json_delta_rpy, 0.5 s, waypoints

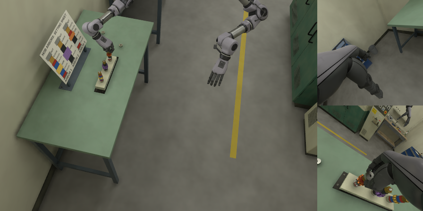R 463 -344 162, 0 0 -100, -20 98 0, 23, tips 15 27 124, 22 65 126, 5 65 125, -11 40 63, -27 37 57. L 408 432 305, 0 0 -100, -100 0 0, 96, tips 15 12 123, 26 -105 124, 5 -106 125, -16 -106 122, -40 -102 103. Base. Camera 1473 571 1677, -45 -21 -87, -48 88 3

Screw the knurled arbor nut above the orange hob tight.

{"right": {"position": {"x": 0.8, "y": 1.4, "z": -0.4}, "rotation": {"roll": 0.0, "pitch": 0.0, "yaw": -59.5}, "grip": 0.08, "thumb": {"thumb_x": 1.6, "thumb_y": 16.1, "thumb_z": -4.5}, "index": {"index_x": -1.0, "index_y": -9.9, "index_z": -3.0}, "middle": {"middle_x": 0.0, "middle_y": -6.9, "middle_z": -2.9}, "ring": {"ring_x": 0.0, "ring_y": 0.5, "ring_z": -5.0}, "little": {"little_x": 0.0, "little_y": 0.5, "little_z": -3.7}}, "left": {"position": {"x": -0.1, "y": -0.1, "z": 0.0}}}
